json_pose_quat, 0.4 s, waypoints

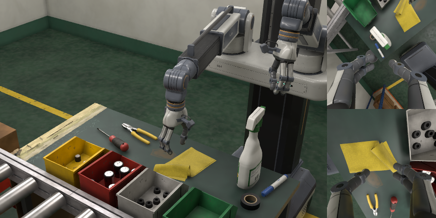R 684 -32 108, 0 0 -100, 98 -19 1, 53, tips 0 -36 146, 12 34 147, -12 34 147. L 517 233 335, 28 0 -96, -68 -71 -20, 32, tips 0 25 146, 12 -24 146, -12 -24 146. Camera 1744 676 990, -70 -50 -50, -58 82 0
{"right": {"position": [0.684, -0.032, 0.108], "rotation": [0.002, 0.772, 0.636, 0.002], "gripper": 0.053, "thumb": [0.000, -0.036, 0.146], "index": [0.012, 0.034, 0.147], "middle": [-0.012, 0.034, 0.147]}, "left": {"position": [0.517, 0.233, 0.335], "rotation": [0.056, -0.915, 0.378, -0.130], "gripper": 0.032, "thumb": [0.000, 0.025, 0.146], "index": [0.012, -0.024, 0.146], "middle": [-0.012, -0.024, 0.146]}}

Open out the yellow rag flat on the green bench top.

{"right": {"position": [0.618, 0.005, 0.090], "rotation": [0.004, 0.894, 0.448, 0.001], "thumb": [0.000, -0.035, 0.146], "middle": [-0.012, 0.034, 0.146]}}
